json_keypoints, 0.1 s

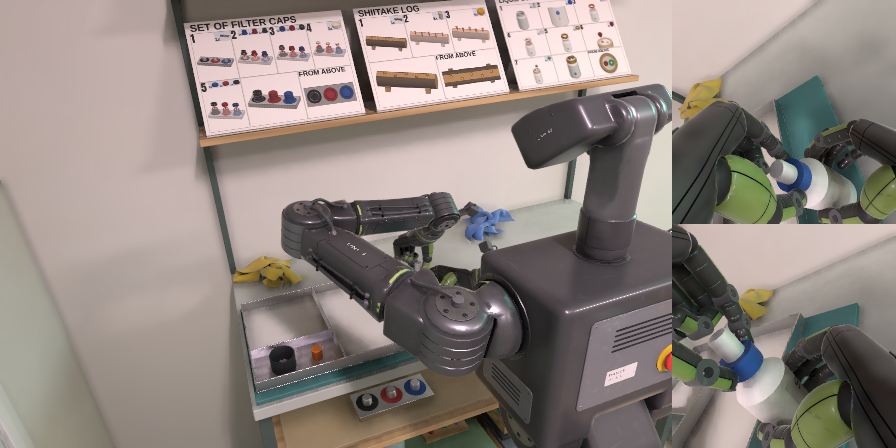R 454 59 80, 0 94 -34, 100 0 0, 43, tips 15 18 124, 21 75 125, 4 76 125, -12 74 121, -27 72 110. L 455 62 147, 0 1 -100, -99 -14 0, 14, tips 15 -26 124, 15 -67 125, 7 -44 74, -10 -41 66, -21 -40 59. Base. Camera -378 480 699, 88 -23 -41, -29 -95 -9
{"right": {"points": [454.5, -53.5, 121.7, 423.0, 59.1, 80.4, 485.6, 59.2, 80.3], "thumb": [15.2, 17.9, 124.5], "index": [20.7, 74.8, 125.1], "middle": [4.1, 76.0, 125.2], "ring": [-11.7, 74.4, 121.3], "little": [-27.4, 72.0, 109.6]}, "left": {"points": [455.7, 60.8, 266.6, 438.3, 59.3, 146.7, 472.0, 64.3, 146.5], "thumb": [15.5, -26.2, 124.3], "index": [14.9, -66.7, 125.3], "middle": [6.8, -43.9, 73.9], "ring": [-9.9, -40.6, 66.2], "little": [-20.9, -40.3, 59.4]}, "base": [0.0, 0.0, 0.000]}

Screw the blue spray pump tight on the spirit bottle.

{"right": {"points": [454.4, -53.2, 121.3, 430.2, 59.5, 80.2, 478.1, 59.6, 80.1], "thumb": [14.8, 39.8, 119.5], "index": [19.8, 62.3, 122.7], "middle": [3.6, 69.1, 123.1], "ring": [-11.8, 70.5, 120.6], "little": [-27.4, 71.8, 109.5]}, "left": {"points": [455.8, 60.7, 266.6, 445.2, 60.3, 146.6, 465.2, 63.2, 146.6], "thumb": [11.5, -40.2, 121.3], "index": [18.9, -52.7, 121.3], "middle": [6.7, -43.9, 74.0], "little": [-20.7, -40.3, 59.6]}, "base": [0.0, -0.1, 0.000]}
